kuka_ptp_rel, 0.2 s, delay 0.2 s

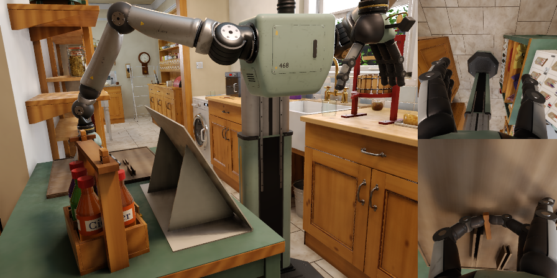R joints 36 117 -140 83 11 29 -36, -135 -723 862, 0 2 -100, -35 94 2, 6, tips 0 -14 128, 23 95 135, 0 10 130, -23 96 135. L joints 128 3 -105 90 -77 38 -94, 484 -41 1175, 0 0 -100, 0 -100 0, 126, tips 0 76 145, 23 -74 147, 0 -74 147, -23 -74 147. Torso joints 780. Base. Camera 1075 -607 1227, -93 27 -23, 29 96 -5

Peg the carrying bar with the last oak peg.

R: PTP_REL {A1 -1.22, A2 0.81, A3 1.12, A4 0.77, A5 -0.12, A6 0.21, A7 -0.23}
R: GRIP(0.0)
L: PTP_REL {A1 -0.01, A2 0.11, A3 0.00, A4 0.09, A5 0.02, A6 -0.03, A7 -0.01}
